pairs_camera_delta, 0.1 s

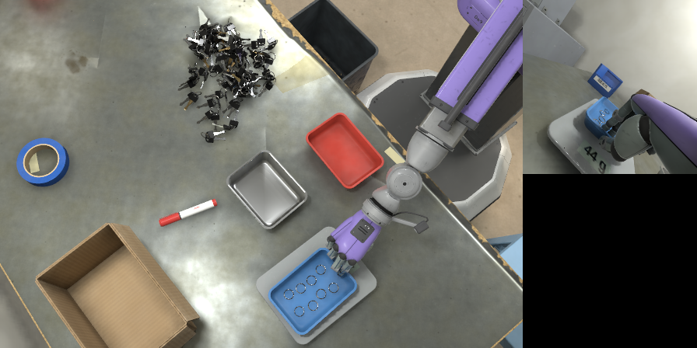R 168 197 1150, -29 59 75, -60 50 -62, 2, tips 16 38 123, 23 56 122, 7 54 123, -8 29 64, -18 31 57. Camera 1196, 1 -32 -95

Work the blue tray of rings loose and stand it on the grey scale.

position x=+0 y=+0 z=+0 rotation rx=-0.1 ry=-0.1 rz=+0.0 grip=+4 thumb thumb_x=+0 thumb_y=-3 thumb_z=+0 index index_x=+0 index_y=+3 index_z=+1 middle middle_x=+0 middle_y=+3 middle_z=+0 ring ring_x=+0 ring_y=+0 ring_z=-1 little little_x=+1 little_y=+0 little_z=+0
